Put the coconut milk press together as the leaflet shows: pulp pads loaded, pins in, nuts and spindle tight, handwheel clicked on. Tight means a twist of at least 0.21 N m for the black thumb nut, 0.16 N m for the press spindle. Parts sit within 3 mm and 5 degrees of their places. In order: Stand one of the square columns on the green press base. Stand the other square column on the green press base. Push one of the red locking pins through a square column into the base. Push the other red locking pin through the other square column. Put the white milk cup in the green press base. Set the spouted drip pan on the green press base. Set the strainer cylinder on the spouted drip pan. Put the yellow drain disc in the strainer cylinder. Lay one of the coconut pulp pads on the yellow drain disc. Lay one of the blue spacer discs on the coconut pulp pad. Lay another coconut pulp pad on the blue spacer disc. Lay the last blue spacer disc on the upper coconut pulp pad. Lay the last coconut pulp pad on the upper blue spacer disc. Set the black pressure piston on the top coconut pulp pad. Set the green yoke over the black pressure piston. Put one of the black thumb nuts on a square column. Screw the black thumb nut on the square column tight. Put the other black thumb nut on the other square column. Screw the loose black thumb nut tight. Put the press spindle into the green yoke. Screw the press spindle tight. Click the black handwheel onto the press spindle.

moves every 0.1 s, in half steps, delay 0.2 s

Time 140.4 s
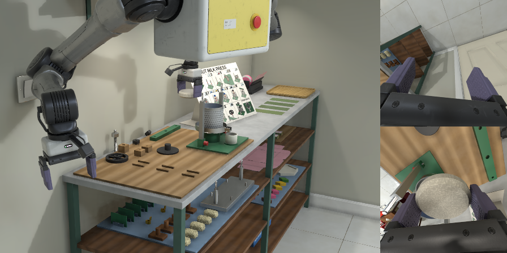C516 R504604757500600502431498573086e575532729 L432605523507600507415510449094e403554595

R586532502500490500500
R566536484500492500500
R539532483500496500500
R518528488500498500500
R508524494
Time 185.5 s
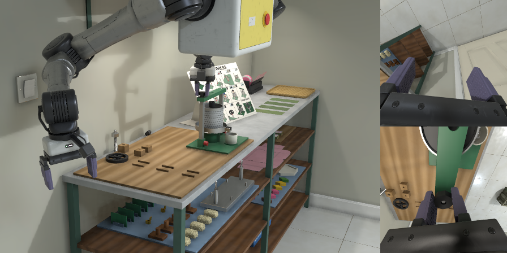C516 R515600735501600499596499473029e581514760 L433605524507600507415509449094e415544597

R498500499500532500500
hold
R501500498
R501500498500500500500
R500500500
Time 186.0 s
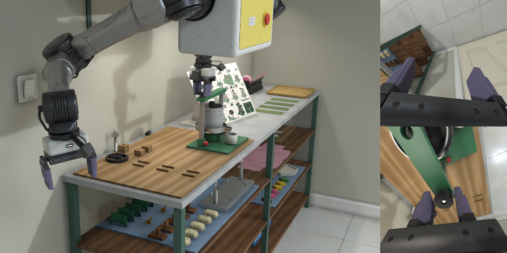C516 R514600735500600499576499435038e581514760 L433605524507600507415510449094e415544597

hold
hold
R500500500500454500500
R500500500500406500500
R500500500500392500500
R500498500500392500500
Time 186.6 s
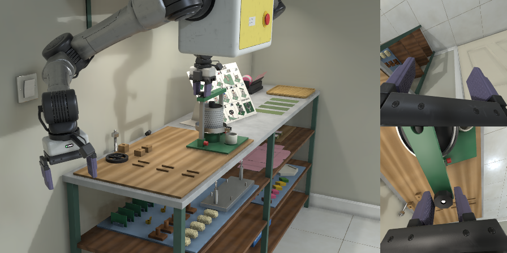C516 R515600734500600499589499455038e581514760 L433605524507600507415510449094e415544597

R500498500500390500500
R500500500500390500500
R500500500500390500500
R500500500500392500500
R500500500501392498500
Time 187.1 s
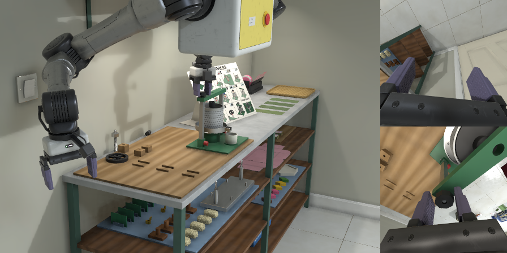C516 R516600735501600499584500555038e581514760 L433605524507600507415510449094e415544597

R500502500501390498500
R500502500500390500500
R500500500500392500500
R500500500500390500500
R500500500500390500500
